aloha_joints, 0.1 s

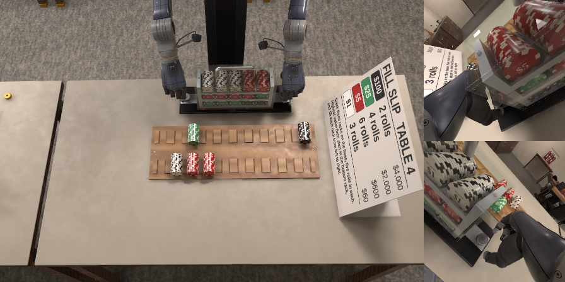R joints -4 -41 -1 126 6 -49 -12, 275 -160 58, 0 0 -100, 97 24 0, 28, tips 15 17 125, 15 76 125, 6 44 75, -10 40 66, -21 39 60. L joints -19 -45 10 123 -3 -42 16, 272 207 35, 0 0 -100, -100 0 0, 19, tips 14 -23 124, 17 -70 125, 6 -44 69, -10 -42 62, -22 -40 56. Torso joints 701. Base. Camera 1061 -5 1303, -43 -3 -90, -1 100 -3
[-0.337, -0.780, 0.166, 2.142, -0.058, -0.741, 0.287, 0.20, 0.014, -0.023, 0.124, 0.017, -0.070, 0.125, 0.006, -0.044, 0.069, -0.010, -0.042, 0.062, -0.022, -0.040, 0.056, -0.066, -0.715, -0.017, 2.208, 0.112, -0.859, -0.209, 0.29, 0.015, 0.017, 0.125, 0.015, 0.076, 0.125, 0.006, 0.044, 0.075, -0.010, 0.040, 0.066, -0.021, 0.039, 0.060, 0.701, 0.000, 0.000, 0.000]

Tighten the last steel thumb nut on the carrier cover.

[-0.337, -0.780, 0.165, 2.142, -0.059, -0.742, 0.287, 0.08, 0.017, -0.033, 0.123, 0.016, -0.061, 0.124, 0.006, -0.044, 0.070, -0.010, -0.042, 0.062, -0.021, -0.040, 0.056, -0.066, -0.715, -0.017, 2.208, 0.112, -0.859, -0.209, 0.29, 0.015, 0.017, 0.125, 0.015, 0.076, 0.125, 0.006, 0.044, 0.075, -0.010, 0.040, 0.066, -0.021, 0.039, 0.060, 0.701, 0.000, 0.000, 0.000]
